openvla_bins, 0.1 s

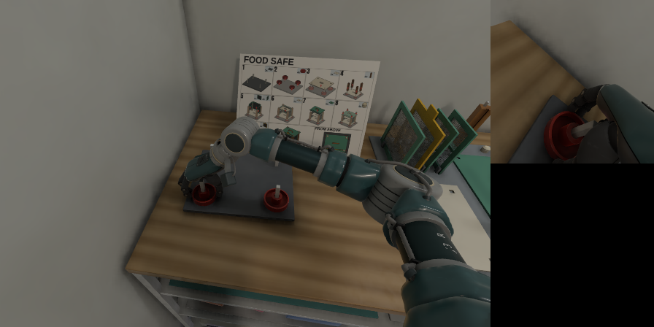R -114 80 641, 0 68 73, -100 -4 4, 66, tips 14 6 124, 24 87 125, 7 88 126, -10 43 56, -22 42 51. Base. Head -8 46. Camera 553, 0 -69 -72

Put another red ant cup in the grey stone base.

128 128 128 128 128 128 218 129 124 128 128 132 128 128 132 128 128 128 129 129 126 130 128 128 128 128 128
